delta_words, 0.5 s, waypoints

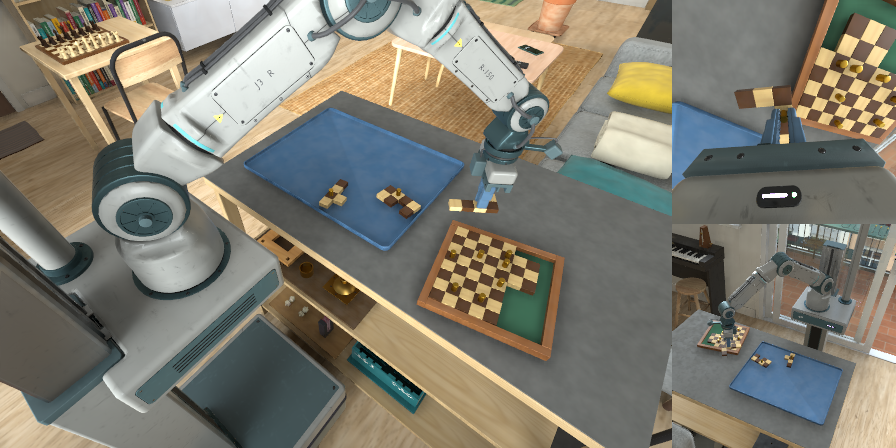R 304 544 550, 0 100 0, -12 0 -99, 10. Base. Camera 637, -2 74 67, 100 3 0

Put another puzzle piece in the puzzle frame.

R right 56 up 1 near 69 ccw 33 close 10 B500500500
